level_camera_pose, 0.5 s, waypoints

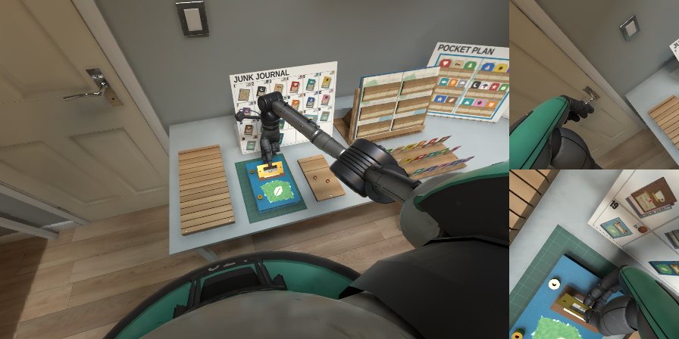R 59 550 401, 18 61 -77, -12 79 60, 0, tips 15 39 125, 24 54 125, 6 55 125, -11 43 56, -22 42 51. L -363 72 242, 0 100 0, 25 0 -97, 96, tips 15 12 123, 21 -106 124, 4 -106 125, -13 -107 122, -28 -104 102. Base. Head -14 54. Camera 579, 1 83 56, 100 -1 0
R515638350518561423488579560000t500500500i500500500m500500500r500500500l500500500 L409518311500600500525500403096t500500500i500500500m500500500r500500500l500500500 B500500500 E500500

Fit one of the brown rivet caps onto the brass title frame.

R515638350518562424488579561007t500497500i500503500m500502500l501499500 L409518310
